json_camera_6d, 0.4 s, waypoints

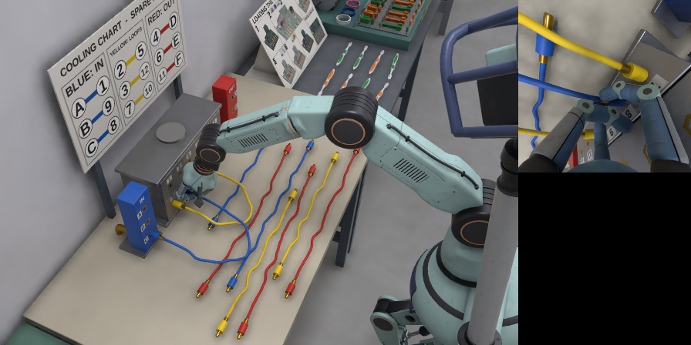R -186 63 1476, -30 53 79, -82 -57 6, 17, tips 0 29 102, 10 -5 130, -10 -4 130. Base. Camera 2014, -1 -69 -72
{"arm": {"position": [-0.186, 0.063, 1.476], "rotation": [-0.481, 0.635, -0.604, -0.822, -0.566, 0.060], "gripper": 0.017, "thumb": [0.000, 0.029, 0.102], "index": [0.010, -0.005, 0.130], "middle": [-0.010, -0.004, 0.130]}, "base": [0.000, 0.000, 0.000]}

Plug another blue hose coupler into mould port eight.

{"arm": {"position": [-0.178, 0.065, 1.475], "rotation": [-0.482, 0.635, -0.604, -0.822, -0.566, 0.061], "gripper": 0.001, "thumb": [0.000, 0.028, 0.102], "index": [-0.004, -0.001, 0.122], "middle": [0.004, 0.000, 0.124]}, "base": [0.000, 0.000, 0.000]}
